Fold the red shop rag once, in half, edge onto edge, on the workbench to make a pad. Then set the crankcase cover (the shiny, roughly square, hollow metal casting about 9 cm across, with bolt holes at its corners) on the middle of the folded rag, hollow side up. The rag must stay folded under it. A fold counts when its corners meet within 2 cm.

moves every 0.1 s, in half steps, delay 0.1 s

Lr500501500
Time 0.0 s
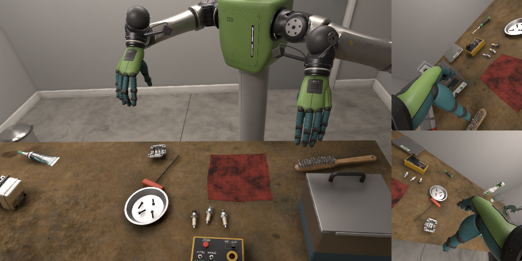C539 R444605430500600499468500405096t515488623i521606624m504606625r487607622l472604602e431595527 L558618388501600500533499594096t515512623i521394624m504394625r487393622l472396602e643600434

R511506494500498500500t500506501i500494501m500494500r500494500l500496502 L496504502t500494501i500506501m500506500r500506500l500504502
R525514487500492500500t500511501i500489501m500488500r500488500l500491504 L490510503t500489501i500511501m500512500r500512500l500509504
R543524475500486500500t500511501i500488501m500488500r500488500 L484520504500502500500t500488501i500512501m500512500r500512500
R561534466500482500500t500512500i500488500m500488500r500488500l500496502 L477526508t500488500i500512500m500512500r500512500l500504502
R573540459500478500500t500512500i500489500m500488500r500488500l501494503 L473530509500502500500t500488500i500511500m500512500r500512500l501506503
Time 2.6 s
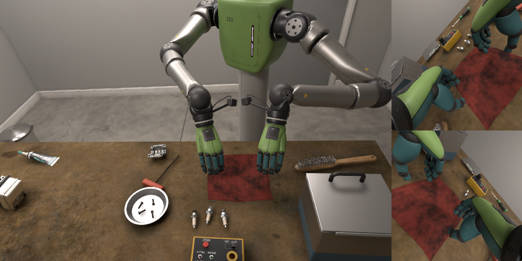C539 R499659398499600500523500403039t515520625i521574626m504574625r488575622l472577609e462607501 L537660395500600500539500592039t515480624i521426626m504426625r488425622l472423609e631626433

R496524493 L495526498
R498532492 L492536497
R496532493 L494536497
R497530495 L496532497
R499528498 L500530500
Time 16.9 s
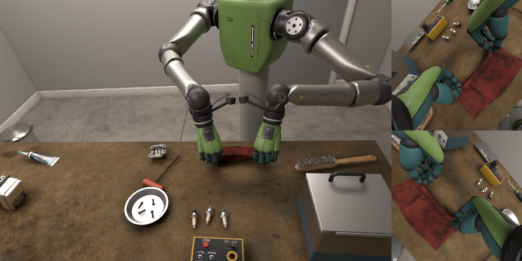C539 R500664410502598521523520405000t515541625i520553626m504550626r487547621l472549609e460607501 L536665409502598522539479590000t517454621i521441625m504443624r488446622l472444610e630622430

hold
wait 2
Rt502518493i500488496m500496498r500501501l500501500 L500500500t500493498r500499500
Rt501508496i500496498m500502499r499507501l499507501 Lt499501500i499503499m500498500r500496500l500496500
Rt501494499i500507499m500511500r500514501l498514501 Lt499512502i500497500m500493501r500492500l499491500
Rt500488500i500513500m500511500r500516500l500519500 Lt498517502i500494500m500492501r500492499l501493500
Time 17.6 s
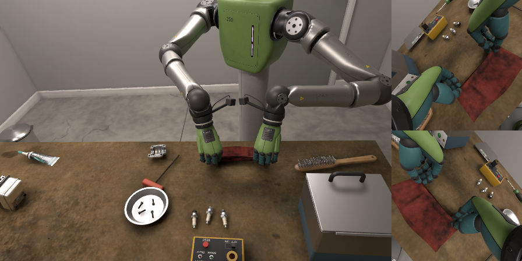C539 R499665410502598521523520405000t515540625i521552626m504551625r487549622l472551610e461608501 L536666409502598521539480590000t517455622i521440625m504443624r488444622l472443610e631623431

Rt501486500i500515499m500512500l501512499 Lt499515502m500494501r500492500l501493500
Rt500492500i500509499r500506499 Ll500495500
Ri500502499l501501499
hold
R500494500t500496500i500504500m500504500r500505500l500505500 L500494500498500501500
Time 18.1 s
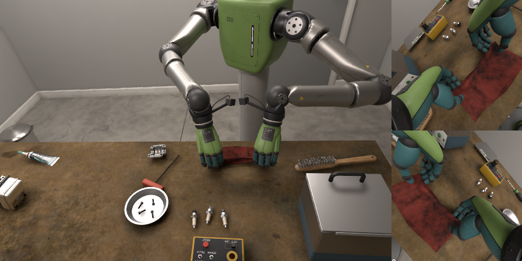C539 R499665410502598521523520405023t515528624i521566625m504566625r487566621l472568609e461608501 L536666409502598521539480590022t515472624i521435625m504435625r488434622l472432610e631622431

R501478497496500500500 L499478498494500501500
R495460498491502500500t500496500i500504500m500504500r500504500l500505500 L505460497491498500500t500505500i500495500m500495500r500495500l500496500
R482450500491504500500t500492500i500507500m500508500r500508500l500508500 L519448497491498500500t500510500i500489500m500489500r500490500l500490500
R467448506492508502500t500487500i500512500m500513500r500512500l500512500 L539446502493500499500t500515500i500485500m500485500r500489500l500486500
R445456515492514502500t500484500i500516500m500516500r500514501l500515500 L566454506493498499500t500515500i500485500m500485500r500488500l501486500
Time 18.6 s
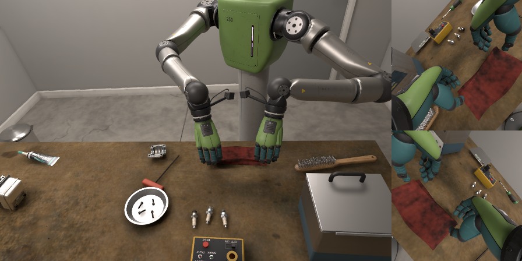C539 R498658409502599516522515404035t515522624i521572625m504572625r487573621l472575609e457604503 L538658408501599516538485591032t515477624i521429625m504429625r488429622l472427610e632619430

R432468520494518501500t500483500i500517500m500517500r500516500l501513499e446476535 L579462508r500489500
R432476520496516502500t500488500i500512500r500512500 L573466509497500499500l500496499e560310545
R435478518496514502500t500493500l500505498 L572468508497498499500e539318556
R430484521496516502500 L576468507e528338575
R420490524496518502500 L583468508497498499500
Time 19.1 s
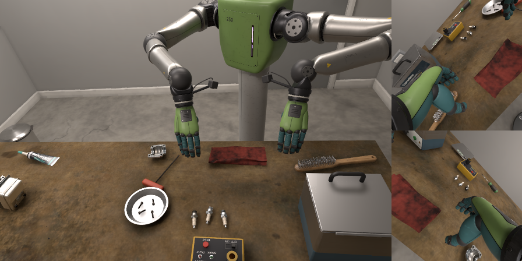C539 R483649414501599510509510401076t515501624i521593625m504593625r487593622l473591608e444599512 L555649409502599511537489592062t515492624i521414625m504415625r488414622l473413610e649577440

R412498526496518502500 L586466509495498498500
R408506528495518503500 L583466508496498500500
R410514527495516503500 L576470507497498499500
R416520526496514502500 L569472507497498499500
R432520520498510501500e476504535 L555478505497498499500
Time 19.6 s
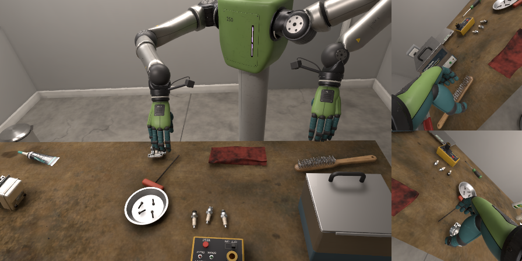C539 R457649421501600505491505401079t515500624i521594625m504593625r487594622l472594607e433600525 L579640411502600508535492593062t515492624i521414625m504415625r488414622l472412609e653548466

R449514515498508501500 L539484502
R472506508 L523492501
R490504503500502500500
hold
hold
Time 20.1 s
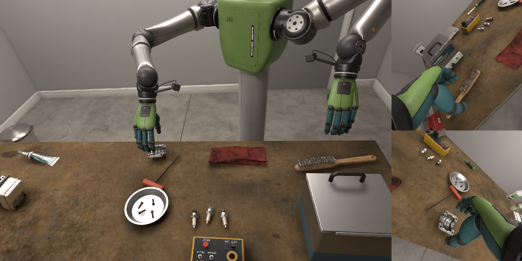C539 R446652425500600504485504401079t515500624i521594625m504593625r487594622l472594607e429601531 L589636412502600507534493594062t515492624i521414625m504415625r488414622l472412609e653541477

R498514496
R496530493
R496540493
R497540495
R496538497
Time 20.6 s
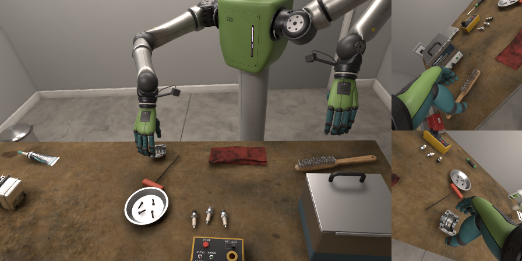C539 R445658424501600504485504401079t515500624i521594625m504593625r487594622l472594607e430604530 L589636412502600507534493594062t515492624i521414625m504415625r488414622l472412609e653541477

R500532500
R500518500
hold
hold
Rt500504500i500496500m500497500r500498500l500497501
Rt500509500i500490500m500491500r500492500l500491502
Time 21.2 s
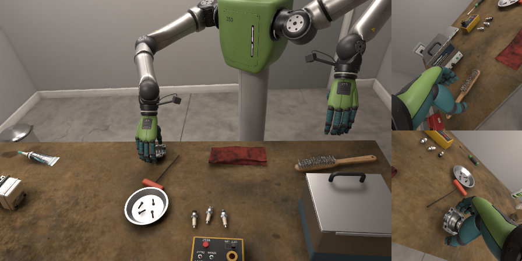C539 R445664424500600504485504401079t515500624i521594625m504593625r487594622l472594607e431607529 L589636412502600507534493594062t515492624i521414625m504415625r488414622l472412609e653541477

Rt500512500i500488500m500488500r500488500l500495501
Rt500505500i500497500m500499500r500493500l500498500
Rt500499500i500498500m500499500r500499500l499504499
Rt500503500i500497500m500498500r500496500l499499499
Rt500509500i500494500m500496500r500497500l499499499
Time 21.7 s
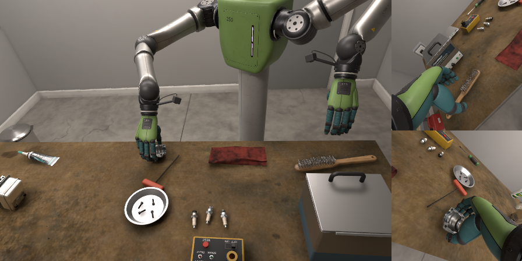C539 R445664424500600504485504401062t515508624i521585625m504586625r487584622l473584611e431607529 L589636412502600507534493594062t515492624i521414625m504415625r488414622l472412609e653541477

Rt501514500i500493500m500496500r500495500l499497499
hold
Rt500514499i500492500m500495500r501498500l500499498
R500498500m500495499
R500484500
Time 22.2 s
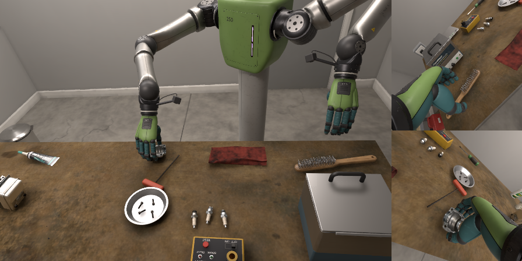C539 R445664424500600504485504401059t516510625i521583625m504584626r487581622l472580610e431607529 L589636412502600507534493594062t515492624i521414625m504415625r488414622l472412609e653541477

R500466500
R500456500
R500460500e496474500
R500476500
hold
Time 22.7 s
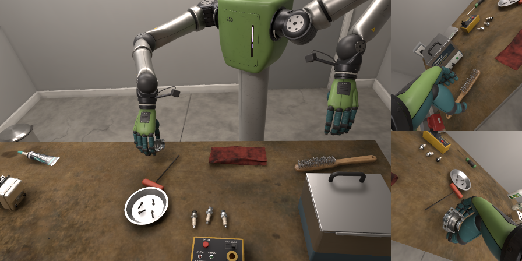C539 R445657424500600504484504401058t515510625i521582626m504584625r488581622l473579609e430603530 L589636412502600507534493594062t515492624i521414625m504415625r488414622l472412609e653541477

R500500500
hold
R504498498
R521498498
R543496496498498501500
R570494495496496500500
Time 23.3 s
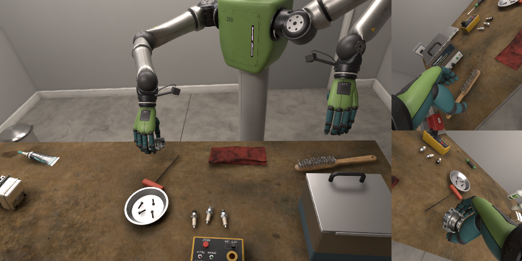C539 R447655423501600504485504401058t515510625i521582626m504584625r488581622l473579609e430602529 L589636412502600507534493594062t515492624i521414625m504415625r488414622l472412609e653541477

R589492494496496500500
R602492492496496500500
R606492492496496500500e526494464
R607496493498496501500e533494460
R608496491498496501500e539498457
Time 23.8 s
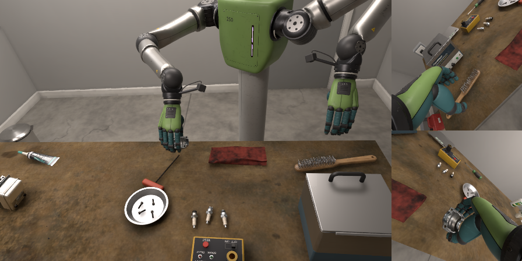C539 R471653421500600500488500401058t515510625i521582626m504584625r488581622l473579609e435602523 L589636412502600507534493594062t515492624i521414625m504415625r488414622l472412609e653541477

R607500489e544502454
R608502491499496498500e548502454
R605504493
R605504493500498500500
R597508492498498501500
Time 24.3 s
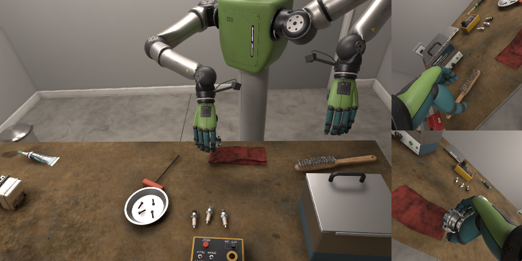C539 R500653418500600499491499400058t515510625i521582626m504584625r488581622l473579609e447603510 L589636412502600507534493594062t515492624i521414625m504415625r488414622l472412609e653541477

R587516493
R552530495500498500500
R521540498
R504540500
R503528501
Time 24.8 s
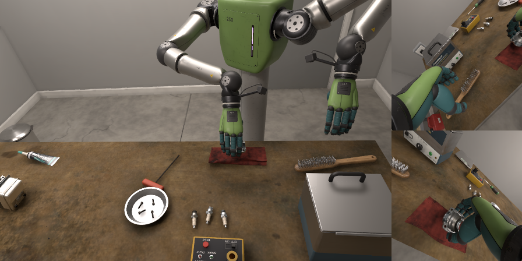C539 R518660416500600499493499400058t515510625i521582626m504584625r488581622l473579609e459607503 L589636412502600507534493594062t515492624i521414625m504415625r488414622l472412609e653541477

R502514499
R500504500
hold
Rt501514499r500498500l500499500
hold
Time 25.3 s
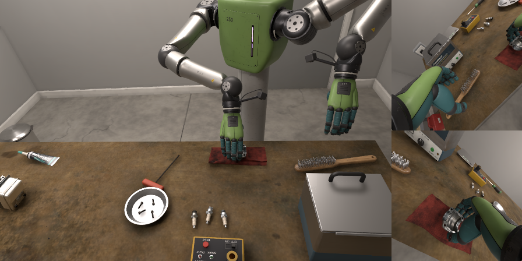C539 R518663416500600498493498400058t515510625i521583626m504583625r488580622l473579609e459610503 L589636412502600507534493594062t515492624i521414625m504415625r488414622l472412609e653541477

Rt501513499r500499500l499500500
Rt500506500i499498500m500501500r500504500l500505500
Rt500496500i500506500m500507500r500509500l500513499
Rt500490500i500510500m500510500r500514500l500514498
Rt500489499i500510499l500507498
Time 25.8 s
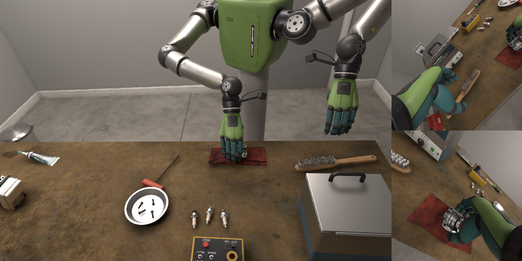C539 R518663416500600498493498400064t515508625i521587626m503588625r488586622l472589609e459610503 L589636412502600507534493594062t515492624i521414625m504415625r488414622l472412609e653541477

Rt500493499i500506499l500504498
Rt500498500i500502500
hold
R500494500i500499500
R500476500
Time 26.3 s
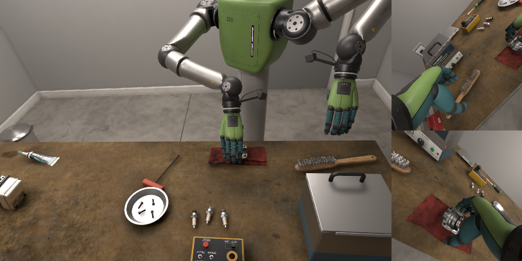C539 R518664416500600498493498400080t515499624i521595625m503594625r488594622l473592608e459610503 L589636412502600507534493594062t515492624i521414625m504415625r488414622l472412609e653541477

R497452499
R494430501
R480424508503498501500
R451436519503492501500
R424450527504488500500
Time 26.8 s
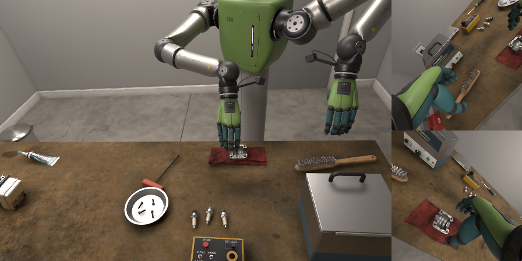C539 R515648418500600499494499400079t515500625i521594625m503594625r488594622l473592608e456603503 L589636412502600507534493594062t515492624i521414625m504415625r488414622l472412609e653541477

R407464533506486499500
R406474536506486499500e430484557
R402478538504484500500e435484561
R401480536504484500500
R405478534507486501500
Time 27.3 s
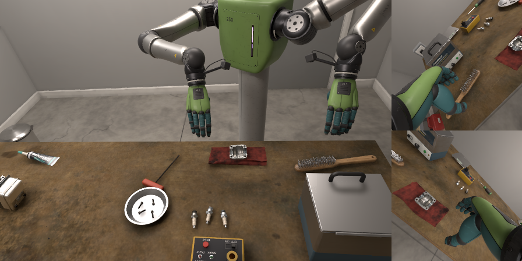C539 R490639428499600503508503400079t515500625i521594625m503594625r488594622l473592608e439598518 L589636412502600507534493594062t515492624i521414625m504415625r488414622l472412609e653541477

R413480532507488501500
R432484525504490500500
R455490517502492499500
R477496508
hold
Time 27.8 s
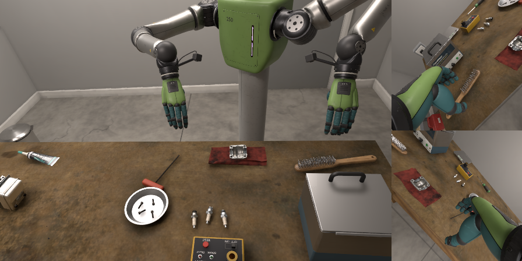C539 R472635435499600506518506402079t515500625i521594625m503594625r488594622l473592608e429597530 L589636412502600507534493594062t515492624i521414625m504415625r488414622l472412609e653541477

R500500500
hold
hold
hold
hold
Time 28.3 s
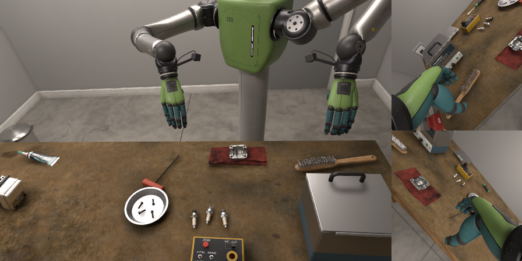C539 R471635435499600506518507402079t515500625i521594625m503594625r488594622l473592608e429597531 L589636412502600507534493594062t515492624i521414625m504415625r488414622l472412609e653541477

hold
hold
hold
hold
hold
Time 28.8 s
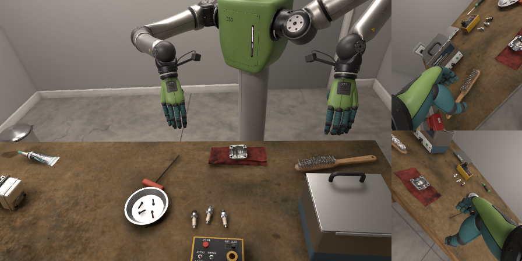C539 R471635435499600507518507402079t515500625i521594625m503594625r488594622l473592608e429597531 L589636412502600507534493594062t515492624i521414625m504415625r488414622l472412609e653541477

done
